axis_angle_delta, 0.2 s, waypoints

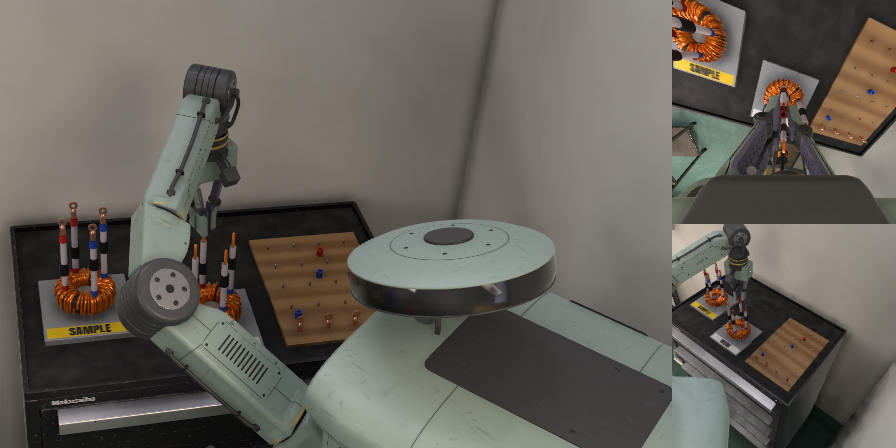R 663 -192 184, 0 0 -100, -37 -93 0, 9. Base. Camera -288 1022 1244, 41 -72 -56, -83 -56 10

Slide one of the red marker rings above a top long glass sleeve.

position: 0.0 0.0 -0.6; gripper: 0.0
base: 0.0 0.0 0.0
